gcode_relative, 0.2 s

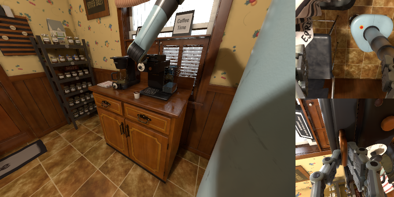R 505 -666 293, 42 -89 -16, -1 17 -99, 8. L 267 331 341, 0 0 -100, 0 -100 0, 104. Camera 120 -78 340, 46 -77 -44, -86 -52 0

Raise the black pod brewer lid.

T1 G91 G1 X0.8 Y-1.1 Z4.4 A1.8 B0.0 C0.0 S0.0
T2 G91 G1 X-0.8 Y0.6 Z-0.3
